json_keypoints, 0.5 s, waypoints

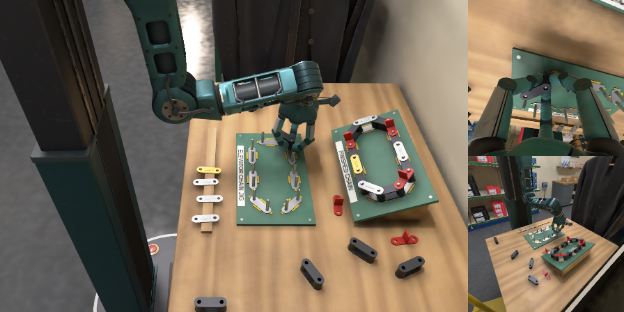R 364 80 38, -7 0 -100, -30 -95 2, 13, tips 0 -15 152, 13 8 152, -12 7 152. Base. Camera 177 -681 752, 4 71 -70, 100 -5 1
{"arm": {"points": [372.0, 80.7, 157.6, 368.9, 95.9, 37.4, 359.0, 64.4, 38.2], "thumb": [0.0, -15.5, 151.7], "index": [13.1, 7.6, 151.5], "middle": [-12.0, 6.9, 152.1]}, "base": [0.0, 0.0, 0.000]}

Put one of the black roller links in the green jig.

{"arm": {"points": [372.0, 80.6, 147.8, 367.0, 89.7, 27.8, 361.0, 70.7, 28.3], "thumb": [0.0, -6.0, 147.0], "index": [2.4, 0.5, 145.7], "middle": [1.0, -3.1, 144.1]}, "base": [0.1, 0.0, 0.000]}
